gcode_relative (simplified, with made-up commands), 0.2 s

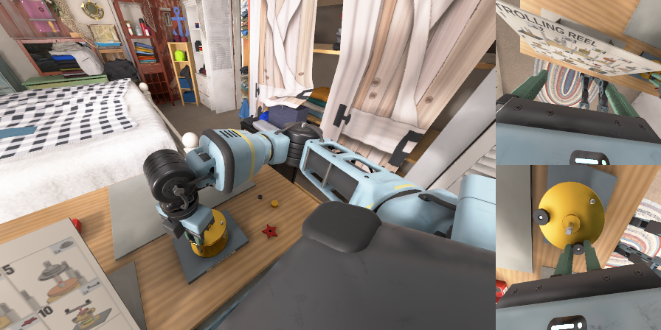R 419 -96 106, 1 0 -100, -93 -37 -1, 22. L 436 283 338, 0 0 -100, 0 -100 0, 110. Base. Head -42 39. Camera 177 -57 503, 58 -52 -63, -66 -75 0

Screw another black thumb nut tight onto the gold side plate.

T1 G91 G1 X0.0 Y0.0 Z0.0 A0.1 B0.2 C0.0 S36.7
